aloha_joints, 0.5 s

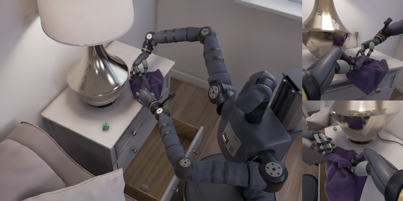R joints 27 113 -52 79 -12 68 140, 366 -562 766, -8 61 -79, 100 9 -4, 0, tips 18 44 123, 26 53 127, 5 44 123, -7 108 122, -27 59 108. L joints 85 -21 -95 73 22 -18 108, 378 -434 781, -24 -76 -60, -67 58 -46, 0, tips 14 -42 125, 25 -48 125, 6 -52 128, -13 -73 122, -22 -42 51. Torso joints 393. Camera 692 661 2007, -19 -63 -75, -96 28 1
[1.479, -0.363, -1.653, 1.277, 0.378, -0.314, 1.888, 0.00, 0.014, -0.042, 0.125, 0.025, -0.048, 0.125, 0.006, -0.052, 0.128, -0.013, -0.073, 0.122, -0.022, -0.042, 0.051, 0.465, 1.966, -0.910, 1.371, -0.211, 1.186, 2.440, 0.00, 0.018, 0.044, 0.123, 0.026, 0.053, 0.127, 0.005, 0.044, 0.123, -0.007, 0.108, 0.122, -0.027, 0.059, 0.108, 0.393]

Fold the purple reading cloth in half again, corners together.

[1.479, -0.364, -1.654, 1.274, 0.379, -0.312, 1.888, 0.00, 0.020, -0.080, 0.106, 0.018, -0.031, 0.116, 0.004, -0.030, 0.114, -0.013, -0.073, 0.121, -0.021, -0.041, 0.051, 0.461, 1.963, -0.906, 1.366, -0.214, 1.190, 2.443, 0.00, 0.020, 0.072, 0.108, 0.018, 0.033, 0.118, 0.005, 0.034, 0.116, -0.021, 0.118, 0.115, -0.027, 0.059, 0.108, 0.393]
